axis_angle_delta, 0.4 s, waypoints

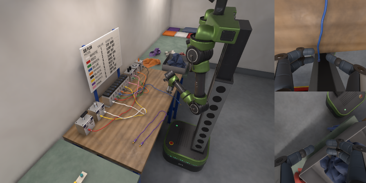R 154 -622 103, -14 10 -98, 57 82 0, 27, tips 0 -22 129, 12 21 131, -12 21 130. L 256 14 51, 0 -1 -100, -18 -98 1, 26, tips 0 22 129, 12 -21 130, -12 -21 130. Base. Camera 49 1179 969, 34 -71 -62, -91 -41 -3

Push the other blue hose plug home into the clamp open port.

right position: 0.0 0.0 0.0; gripper: 2.7; thumb: 0.0 0.0 0.0; index: 0.0 0.0 0.0; middle: 0.0 0.0 0.0
left position: -0.1 0.4 -2.6; rotation: -0.04 -0.76 0.65 8.5; thumb: 0.0 0.0 0.0; index: 0.0 0.0 0.0; middle: 0.0 0.0 0.0
base: 0.0 0.0 0.0
